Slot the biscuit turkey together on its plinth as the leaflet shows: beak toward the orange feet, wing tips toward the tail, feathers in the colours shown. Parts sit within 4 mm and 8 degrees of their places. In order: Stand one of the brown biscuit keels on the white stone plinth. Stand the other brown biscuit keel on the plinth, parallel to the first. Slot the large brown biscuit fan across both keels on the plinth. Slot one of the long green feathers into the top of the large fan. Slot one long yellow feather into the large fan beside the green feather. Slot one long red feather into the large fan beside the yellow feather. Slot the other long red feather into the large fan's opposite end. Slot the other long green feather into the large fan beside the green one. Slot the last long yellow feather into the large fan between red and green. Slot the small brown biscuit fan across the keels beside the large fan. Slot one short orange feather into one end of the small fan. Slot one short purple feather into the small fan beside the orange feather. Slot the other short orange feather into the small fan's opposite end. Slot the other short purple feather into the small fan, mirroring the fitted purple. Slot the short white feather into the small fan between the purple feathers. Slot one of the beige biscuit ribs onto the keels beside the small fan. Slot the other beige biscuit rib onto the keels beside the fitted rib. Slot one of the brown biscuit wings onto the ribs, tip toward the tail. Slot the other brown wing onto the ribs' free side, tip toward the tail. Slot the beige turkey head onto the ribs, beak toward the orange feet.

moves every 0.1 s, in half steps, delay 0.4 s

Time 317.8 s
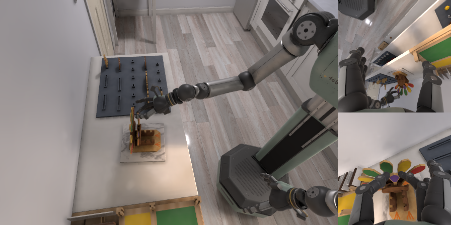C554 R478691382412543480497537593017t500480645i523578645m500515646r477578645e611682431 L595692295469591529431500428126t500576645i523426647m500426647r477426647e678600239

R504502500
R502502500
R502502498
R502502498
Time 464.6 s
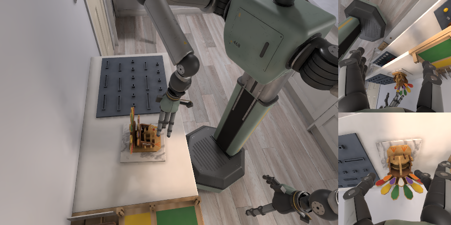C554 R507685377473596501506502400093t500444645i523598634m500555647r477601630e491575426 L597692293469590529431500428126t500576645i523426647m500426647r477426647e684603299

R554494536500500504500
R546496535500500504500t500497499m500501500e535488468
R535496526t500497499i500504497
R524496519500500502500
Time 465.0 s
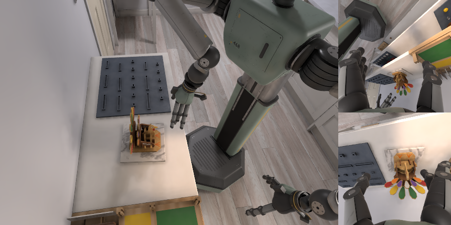C554 R520682385469595500506502400121t500431645i523597634m500570647r477601630e498569420 L597692293469590529431500427126t500576645i523426647m500426647r477426647e684603299

hold
Ri500504496
hold
Ri500504497
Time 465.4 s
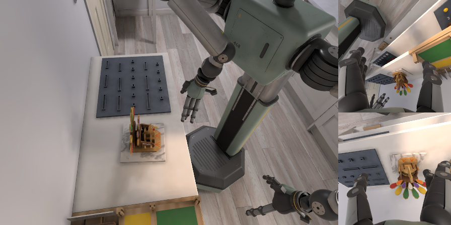C554 R530681392466594500506502400126t500426645i523597634m500574647r477601630e505565413 L597692293469590529431500427126t500576645i523426647m500426647r477426647e684603299

Ri500502498
Ri500503497
R502500504
R504500504
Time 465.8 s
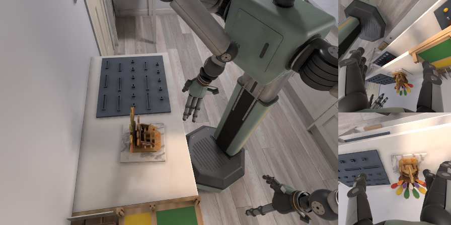C554 R532681393465594500505502400126t500424645i523599632m500574647r477601630e506565411 L597692293469590529431500427126t500576645i523426647m500426647r477426647e684603299

hold
hold
hold
hold
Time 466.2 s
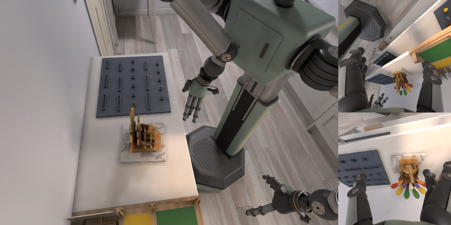C554 R532681393465594500505502400126t500424645i523602629m500574647r477601630e506565411 L597692293469590529431500427126t500576645i523426647m500426647r477426647e684603299

hold
R500498502
hold
hold
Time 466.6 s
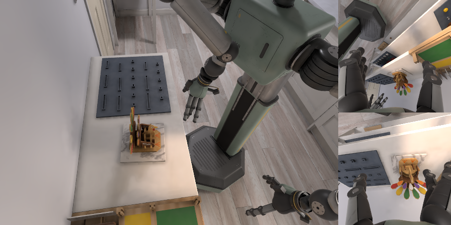C554 R532681393465594500505502400126t500424645i523603629m500574647r477601630e507565411 L597692293469590529431500427126t500576645i523426647m500426647r477426647e684603299

hold
hold
hold
hold
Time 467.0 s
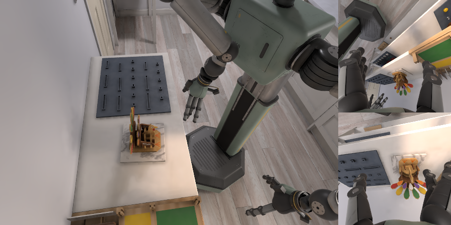C554 R532681393465594500506502400126t500424645i523603629m500574647r477601630e507565411 L597692293469590529431500427126t500576645i523426647m500426647r477426647e684603299

hold
hold
hold
hold
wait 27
done
